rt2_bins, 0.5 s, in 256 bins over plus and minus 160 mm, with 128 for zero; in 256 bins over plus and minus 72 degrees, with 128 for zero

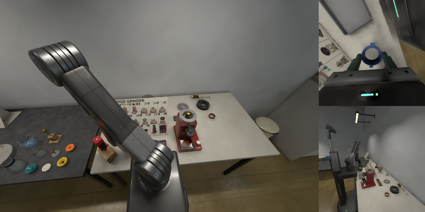R 247 138 85, 0 0 -100, -92 39 0, 63. Base. Camera -89 -5 817, 69 -6 -72, -8 -100 0

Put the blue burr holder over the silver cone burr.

0 134 106 203 128 128 131 112 128 128 128
